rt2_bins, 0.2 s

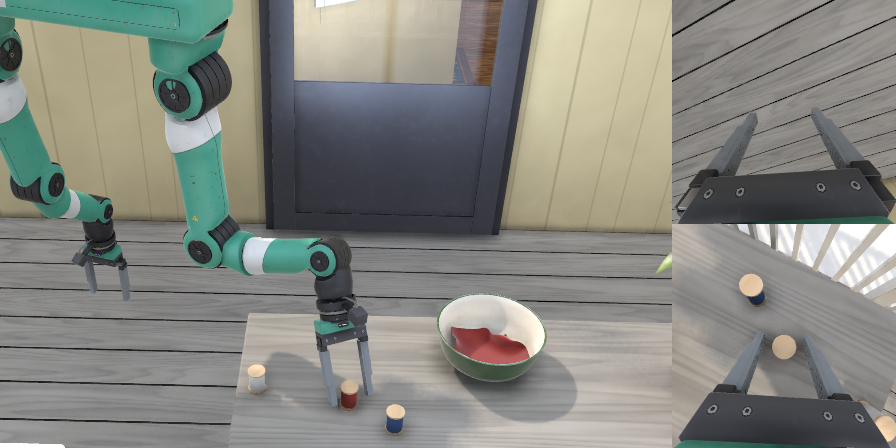R -120 -520 634, -37 -30 -88, -64 77 0, 56. L 229 199 406, 0 0 -100, 0 100 0, 80. Base. Camera -1071 -772 1644, 80 24 -56, 30 -95 2

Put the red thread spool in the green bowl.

0 128 128 126 128 128 128 76 128 128 128 128 128 128 0 128 128 128
